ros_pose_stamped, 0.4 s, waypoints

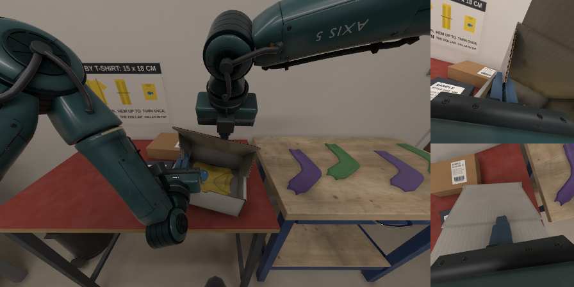R 441 -23 255, 48 -2 -88, -6 -100 -1, 0. L 477 96 163, 100 2 7, 2 -100 5, 3. Base. Head 0 32. Camera 119 0 430, 85 0 -52, 0 -100 0
right_pose: {position: {x: 0.4410, y: -0.0231, z: 0.2548}, orientation: {x: 0.968, y: -0.030, z: 0.250, w: 0.004}}
right_gripper: {position: 0.0000}
left_pose: {position: {x: 0.4769, y: 0.0962, z: 0.1628}, orientation: {x: 0.680, y: 0.027, z: 0.732, w: 0.011}}
left_gripper: {position: 0.0030}
base: {forward: 0.0000, left: 0.0000, turn_left: 0.000}
head: {pan: 0.001, tilt: 0.551}

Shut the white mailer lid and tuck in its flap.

right_pose: {position: {x: 0.4476, y: -0.0247, z: 0.2383}, orientation: {x: 0.957, y: -0.029, z: 0.287, w: 0.006}}
right_gripper: {position: 0.0018}
left_pose: {position: {x: 0.4767, y: 0.0958, z: 0.1644}, orientation: {x: 0.681, y: 0.027, z: 0.732, w: 0.012}}
left_gripper: {position: 0.0033}
base: {forward: 0.0001, left: 0.0000, turn_left: 0.000}
head: {pan: 0.003, tilt: 0.553}
